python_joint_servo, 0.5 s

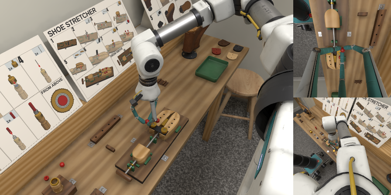R joints 96 64 -117 112 -97 68 -97, 414 -273 105, 1 0 -100, 83 -56 1, 11, tips 0 -10 199, 11 6 199, -11 7 199. Torso joints 422. Base. Camera 105 273 835, 36 -63 -69, -87 -50 0
arm.servo_j([1.671, 1.123, -2.045, 1.955, -1.701, 1.189, -1.695])
arm.gripper.move(0.011)
arm.move_thumb(0.000, -0.010, 0.199)
arm.move_index(0.011, 0.006, 0.199)
arm.move_middle(-0.011, 0.007, 0.199)
torso.move(0.422)
base.move(0.000, 0.000, 0.000)

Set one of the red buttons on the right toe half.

arm.servo_j([1.658, 1.440, -2.075, 2.060, -1.783, 1.197, -1.885])
arm.gripper.move(0.000)
arm.move_thumb(0.000, 0.002, 0.194)
arm.move_index(-0.007, -0.003, 0.192)
arm.move_middle(0.007, -0.002, 0.191)
